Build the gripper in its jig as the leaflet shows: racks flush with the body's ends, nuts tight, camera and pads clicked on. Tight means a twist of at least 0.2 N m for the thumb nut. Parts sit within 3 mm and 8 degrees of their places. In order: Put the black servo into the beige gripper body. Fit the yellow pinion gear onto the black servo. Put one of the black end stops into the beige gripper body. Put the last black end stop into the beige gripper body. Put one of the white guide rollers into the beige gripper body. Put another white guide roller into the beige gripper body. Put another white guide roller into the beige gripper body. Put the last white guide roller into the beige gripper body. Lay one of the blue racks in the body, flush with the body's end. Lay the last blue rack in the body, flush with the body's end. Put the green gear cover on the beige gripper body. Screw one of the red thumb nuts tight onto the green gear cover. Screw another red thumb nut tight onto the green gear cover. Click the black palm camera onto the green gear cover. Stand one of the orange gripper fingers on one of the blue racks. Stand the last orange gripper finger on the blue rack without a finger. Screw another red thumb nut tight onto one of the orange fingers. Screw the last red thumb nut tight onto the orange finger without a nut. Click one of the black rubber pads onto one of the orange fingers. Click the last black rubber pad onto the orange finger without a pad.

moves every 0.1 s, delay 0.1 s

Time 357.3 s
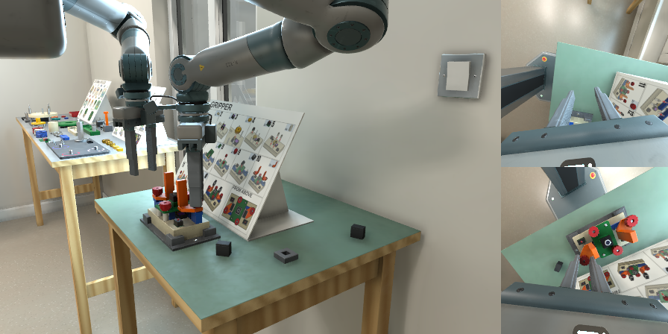C514 R471571448500600499520501598024e535482397 L429569503500600500558500581050e402468575

R499499499501572499500
R499500499501572499500e489532478
R499500499501568499500
R500500499500549500500
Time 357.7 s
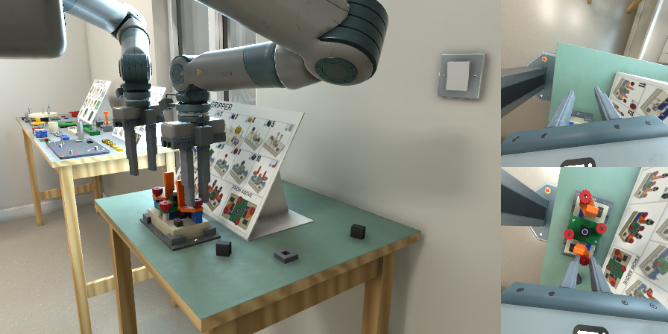C514 R471571448500600499585500552024e531493390 L429569503500600500558500581050e402468575

R500499499500523500510
R500499499500487500505
R499499500501457500500
R499499500501438500500e511470519
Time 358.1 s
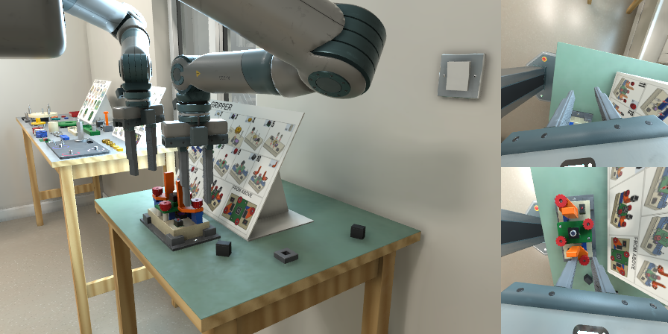C514 R471571448500600499587501550034e531494389 L429569503500600500558500581050e402468575

R499499499500431500500
R500499499500429500500
R499499499500429500500e509465524
R499499499500428500500
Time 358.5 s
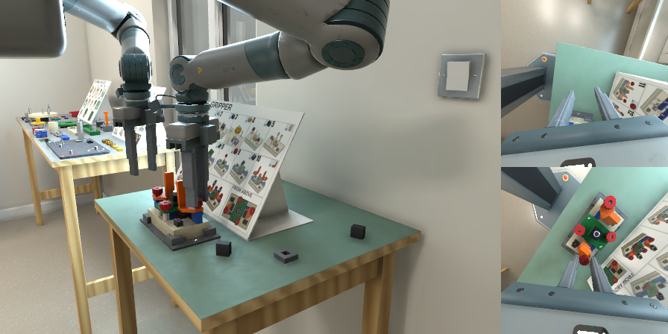C514 R471571449500600500524500597029e534483396 L429569503500600500558500581050e402468575

R499499499499432500500
R500499499499451500500
R500499499499477500489
R500499499500513500500
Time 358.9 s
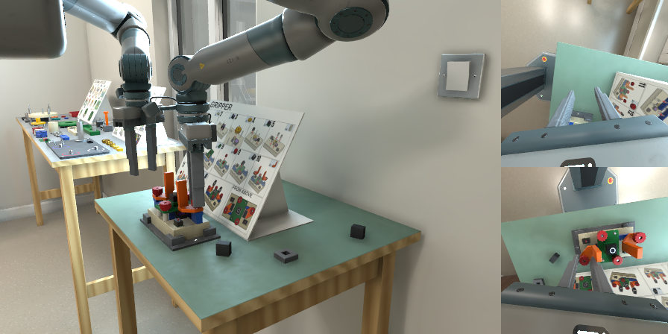C514 R471571449501600500464500593024e536474403 L429569503500600500558500581050e402468575

R499500498500543500500e498519484
R499500498500562500500
R500499498500570500500
R500499499501571500500
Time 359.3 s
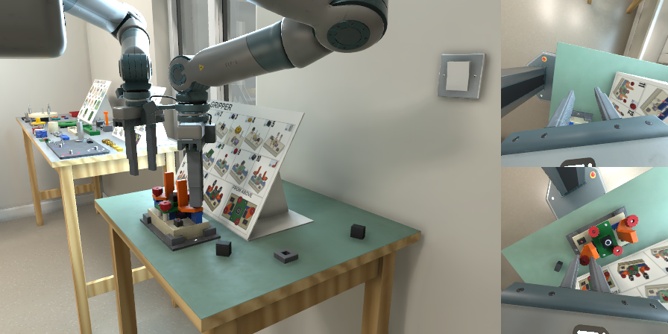C514 R471571448500600499520501598024e534482397 L429569503500600500558500581050e402468575

R500499499501572499500e491532476
R500500499501572499500
R499500499500568499500
R499500499500549500500
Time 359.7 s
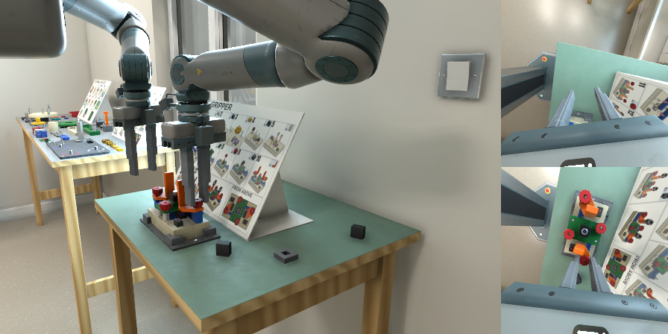C514 R471571448500600499586501552024e531493389 L429569503500600500558500581050e402467575

hold
hold
hold
hold
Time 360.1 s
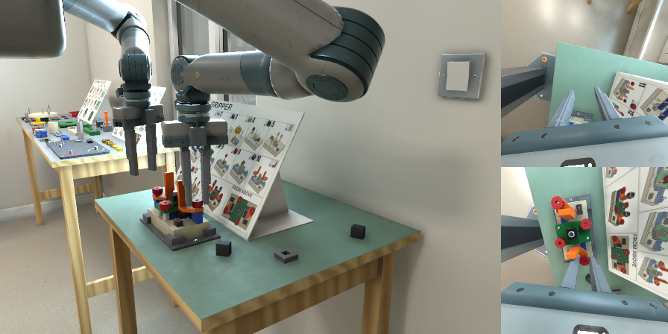C514 R471571448500600499595501531024e529496387 L429569503500600500558500581050e402467575

hold
R499499499500477500510
R499499499500454500506e510477514
R500499499500436500500
R500499500500431500500
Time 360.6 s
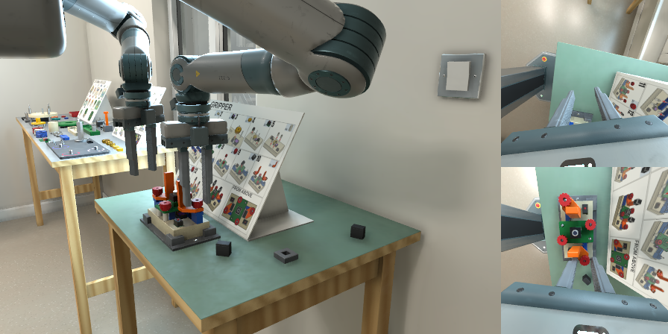C514 R471571448500600499582500558030e532491391 L429569503500600500558500581050e402467575

R500499499500429500500e511465522
R499499499500429500500
R499499499500428500500
R499499499500432501500e506465524
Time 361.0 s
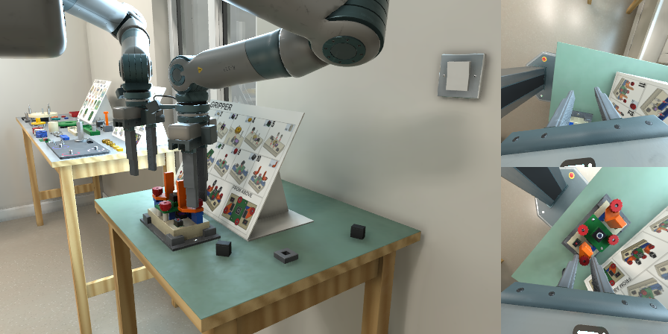C514 R471571448501600500514500599030e535480398 L429569503500600500558500581050e402467575

R499499499499451501500
R500499499499477500488
R500499499500513500500
R499499498500543500500
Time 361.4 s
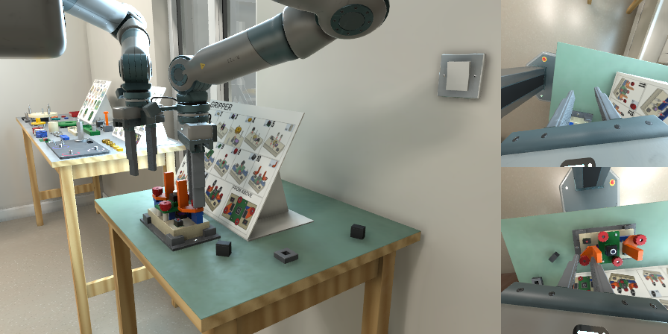C514 R471571449500600500464500593024e536474403 L429569503500600500558500581050e402468575

R499499498500562500500e496530476
R500499498500570500500
R500500499500572500500
R500500499500572499500e491532477
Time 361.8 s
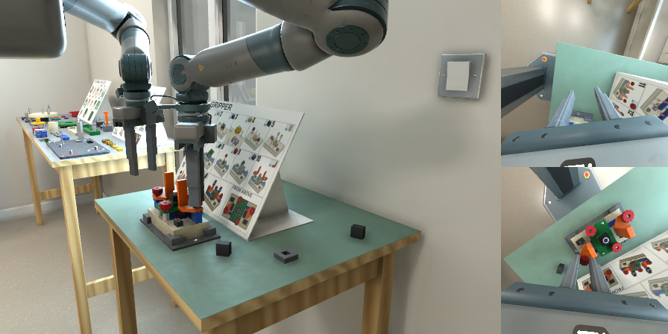C514 R471571448500600499530501595024e534485395 L429569503500600500558500581050e402468575

R500500499501572499500
R500499499501568499500
R499499499501549499500
R499499499500523500510
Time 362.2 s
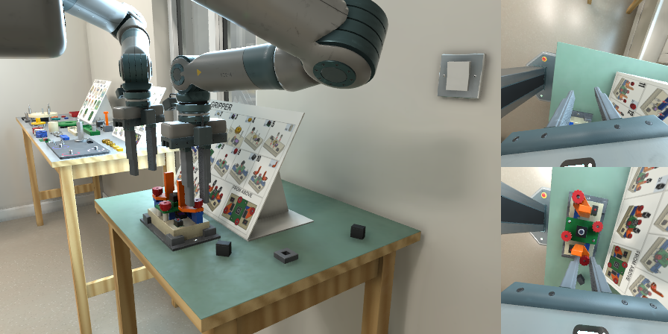C514 R471571448500600500590501544024e530495388 L429569503500600500558500581050e402468575

R500499500500486500505
R499500500500457500500e510478514
R499500500500438500500
R499499499500431500500
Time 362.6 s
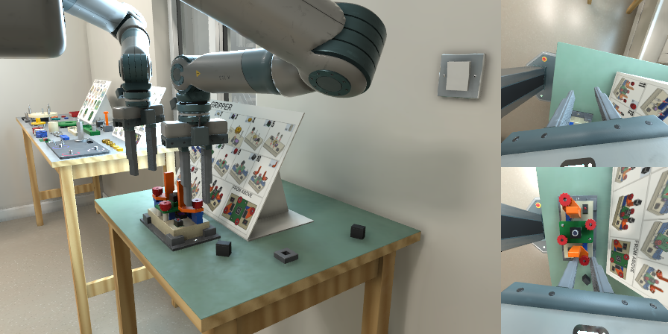C514 R471571449500600500582500558029e532491391 L429569503500600500558500581050e402468575

R500499499500429500500e511465522
R500499499500428500500
R500499499500428500500
R499499499500432500500e506465524
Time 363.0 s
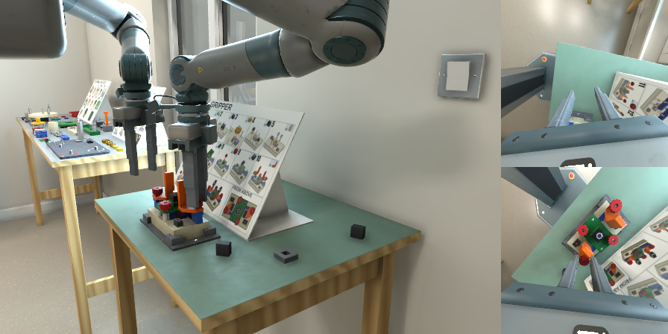C514 R471571449500600500514500599029e535480398 L429569503500600500558500581050e402468575

R499499499500451500500
R500499499499477500489
R499499498499513500500
R499499498500543500500
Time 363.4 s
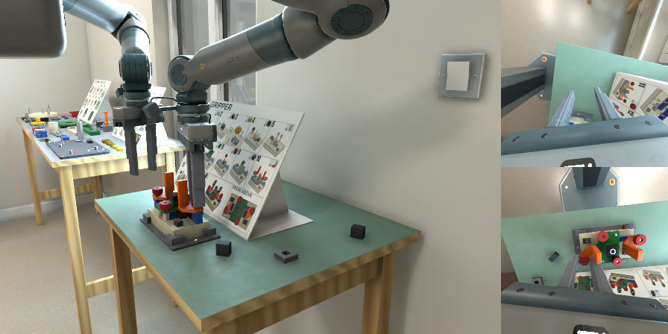C514 R471571449501600500464500593024e536474403 L429569503500600500558500581050e402468575

R499499498500562500500
R500499499500570500500e494532475
R500500499500572500500
R500500499501572500500
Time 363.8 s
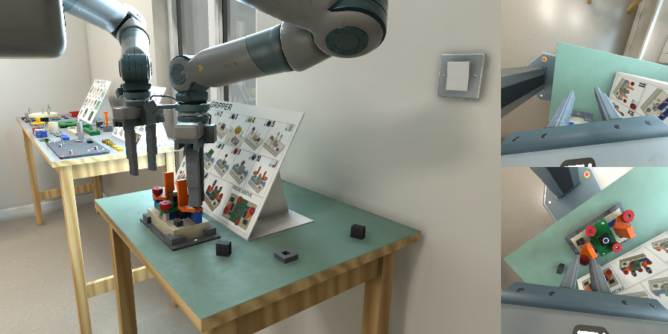C514 R471571448500600499530501595024e534485395 L429569503500600500558500581050e402467575

R500500499501572499500e489532477
R500499499501568499500
R500499499500549499500
R499499499500523500510
